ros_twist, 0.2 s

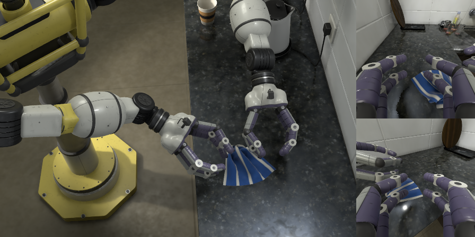R 833 295 974, 82 41 -41, 45 -90 0, 49, tips 30 -37 234, 29 38 235, -29 39 235, -29 -38 235. L 919 461 973, 76 -49 -43, -54 -84 0, 57, tips 29 42 234, 29 -41 234, -29 -41 234, -29 41 234. Camera 1476 -252 2420, -50 30 -81, 60 80 -7

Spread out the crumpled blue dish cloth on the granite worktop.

right_twist: {linear: {x: 0.074, y: 0.060, z: -0.133}, angular: {x: -0.02, y: -0.01, z: -0.07}}
right_gripper: {position: 0.036}
right_thumb: {thumb_x: 0.000, thumb_y: 0.023, thumb_z: -0.003}
right_index: {index_x: 0.000, index_y: -0.029, index_z: -0.008}
right_middle: {middle_x: 0.000, middle_y: -0.030, middle_z: -0.007}
right_ring: {ring_x: 0.000, ring_y: 0.029, ring_z: -0.008}
left_twist: {linear: {x: 0.002, y: -0.093, z: -0.131}, angular: {x: 0.00, y: 0.00, z: -0.04}}
left_gripper: {position: 0.048}
left_thumb: {thumb_x: 0.000, thumb_y: -0.008, thumb_z: 0.006}
left_index: {index_x: 0.000, index_y: 0.002, index_z: 0.010}
left_middle: {middle_x: 0.000, middle_y: 0.002, middle_z: 0.010}
left_ring: {ring_x: 0.000, ring_y: -0.002, ring_z: 0.009}
